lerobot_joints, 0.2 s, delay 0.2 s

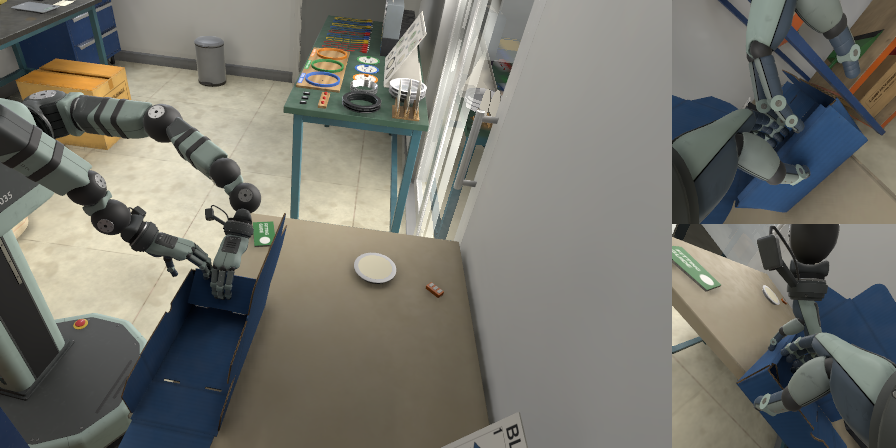R joints 142 -8 27 115 20 23 10, 534 -29 905, 23 5 -97, 95 19 24, 65, tips 12 0 104, 18 78 105, 3 78 105, -11 79 102. L joints 97 7 64 46 23 -50 -104, 611 -33 882, 1 -21 -98, -5 98 -22, 48, tips 13 -9 105, 18 -70 105, 4 -70 105, -10 -71 102. Torso joints 654. Base. Camera 928 -666 1628, -10 78 -62, 98 20 9
{"right_j1.pos": 141.7, "right_j2.pos": -8.5, "right_j3.pos": 26.9, "right_j4.pos": 114.8, "right_j5.pos": 19.7, "right_j6.pos": 23.4, "right_j7.pos": 9.8, "right_grip.pos": 81, "right_thumb_x.pos": 12.3, "right_thumb_y.pos": 0.4, "right_thumb_z.pos": 104.2, "right_index_x.pos": 17.6, "right_index_y.pos": 78.4, "right_index_z.pos": 105.4, "right_middle_x.pos": 3.1, "right_middle_y.pos": 77.7, "right_middle_z.pos": 105.4, "right_ring_x.pos": -10.8, "right_ring_y.pos": 78.8, "right_ring_z.pos": 102.4, "left_j1.pos": 97.3, "left_j2.pos": 7.5, "left_j3.pos": 63.7, "left_j4.pos": 46.2, "left_j5.pos": 23.0, "left_j6.pos": -49.8, "left_j7.pos": -103.5, "left_grip.pos": 60, "left_thumb_x.pos": 12.6, "left_thumb_y.pos": -8.8, "left_thumb_z.pos": 104.8, "left_index_x.pos": 17.7, "left_index_y.pos": -69.9, "left_index_z.pos": 105.2, "left_middle_x.pos": 3.6, "left_middle_y.pos": -69.8, "left_middle_z.pos": 105.2, "left_ring_x.pos": -10.2, "left_ring_y.pos": -70.9, "left_ring_z.pos": 102.1, "t1.pos": 654.3, "forward.pos": 0.0, "left.pos": 0.0, "turn_left.pos": 0.0}

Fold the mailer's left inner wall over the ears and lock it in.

{"right_j1.pos": 140.2, "right_j2.pos": -8.8, "right_j3.pos": 26.5, "right_j4.pos": 113.7, "right_j5.pos": 19.6, "right_j6.pos": 22.0, "right_j7.pos": 9.5, "right_grip.pos": 81, "right_thumb_x.pos": 12.4, "right_thumb_y.pos": 0.3, "right_thumb_z.pos": 104.2, "right_index_x.pos": 16.8, "right_index_y.pos": 78.6, "right_index_z.pos": 105.5, "right_middle_x.pos": 3.1, "right_middle_y.pos": 77.9, "right_middle_z.pos": 105.4, "right_ring_x.pos": -10.8, "right_ring_y.pos": 79.0, "right_ring_z.pos": 102.4, "left_j1.pos": 97.1, "left_j2.pos": 7.0, "left_j3.pos": 63.5, "left_j4.pos": 45.3, "left_j5.pos": 22.9, "left_j6.pos": -50.3, "left_j7.pos": -103.5, "left_grip.pos": 59, "left_thumb_x.pos": 12.8, "left_thumb_y.pos": -9.8, "left_thumb_z.pos": 104.8, "left_index_x.pos": 17.6, "left_index_y.pos": -70.0, "left_index_z.pos": 105.2, "left_middle_x.pos": 3.6, "left_middle_y.pos": -70.0, "left_middle_z.pos": 105.2, "left_ring_x.pos": -10.1, "left_ring_y.pos": -71.2, "left_ring_z.pos": 102.1, "t1.pos": 653.7, "forward.pos": 0.1, "left.pos": 0.0, "turn_left.pos": 0.0}
